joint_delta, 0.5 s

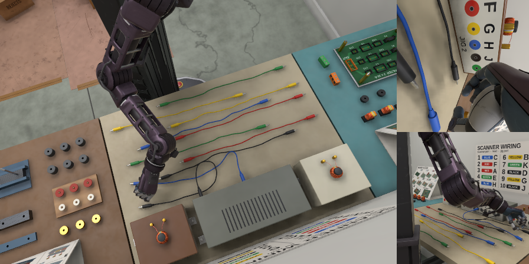R joints -35 14 42 98 -24 -69 31, 33 -557 34, -65 -26 -72, 37 -93 0, 10, tips 15 23 91, 15 55 92, 6 37 62, -8 34 56, -18 33 50. Torso joints 789. Base. Camera 299 -653 965, -12 34 -93, 98 21 -5

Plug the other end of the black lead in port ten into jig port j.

R520552489439524556477501t500500500i499500500m500500500r500500500l500500500 B500500500
